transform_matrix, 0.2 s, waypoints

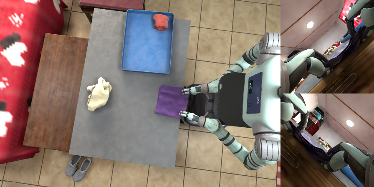R 354 -10 812, 63 17 -76, 76 9 64, 2, tips 14 31 103, 18 46 104, 3 46 104. L 355 120 811, 63 -17 -76, -76 9 -64, 2, tips 14 -34 103, 18 -48 104, 3 -49 105. Base. Camera 616 173 2034, 2 -12 -99, -99 -13 0
right matrix: -0.175 0.759 0.627 0.354 0.982 0.089 0.166 -0.010 0.070 0.645 -0.761 0.812; gripper: 0.002; thumb: 0.014 0.031 0.103; index: 0.018 0.046 0.104; middle: 0.003 0.046 0.104
left matrix: -0.177 -0.759 0.626 0.355 -0.982 0.091 -0.167 0.120 0.070 -0.644 -0.761 0.811; gripper: 0.002; thumb: 0.014 -0.034 0.103; index: 0.018 -0.048 0.104; middle: 0.003 -0.049 0.105
base: 0.000 0.000 0.000

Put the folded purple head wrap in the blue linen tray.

right matrix: -0.175 0.760 0.626 0.354 0.982 0.090 0.165 -0.010 0.069 0.643 -0.762 0.822; gripper: 0.000; thumb: 0.014 0.040 0.100; index: 0.017 0.040 0.102; middle: 0.003 0.044 0.103
left matrix: -0.177 -0.760 0.625 0.360 -0.982 0.091 -0.167 0.121 0.070 -0.644 -0.762 0.821; gripper: 0.000; thumb: 0.014 -0.041 0.100; index: 0.017 -0.041 0.102; middle: 0.003 -0.046 0.103
base: 0.000 -0.001 0.000
